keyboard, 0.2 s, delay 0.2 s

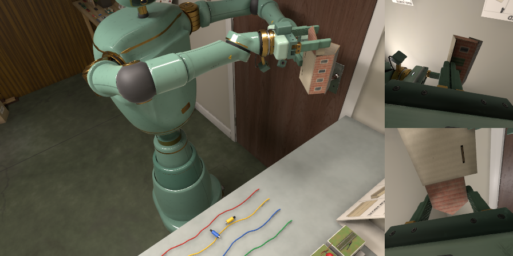R 285 337 658, 100 0 2, -2 0 100, 70. L 272 439 714, 0 0 -100, 100 0 0, 1. Base. Camera 1737, -9 68 73, 99 13 0

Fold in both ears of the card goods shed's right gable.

L> x1
